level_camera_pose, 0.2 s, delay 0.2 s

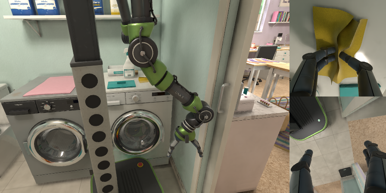R 180 551 564, 8 100 0, 100 -8 -2, 126, tips 0 -75 146, 12 74 147, -12 74 147. L 39 415 1324, 0 100 0, 2 0 -100, 6, tips 0 11 142, 12 -13 144, -12 -12 144. Base. Camera 1282, -1 41 91, 100 2 0
R545638391508600500600492498126t500500500i500500500m500500500 L510604581500600500502500400006t500500500i500500500m500500500 B500500500

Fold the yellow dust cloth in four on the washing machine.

L510604581500600499502499400002t500498500i500502500m500502500
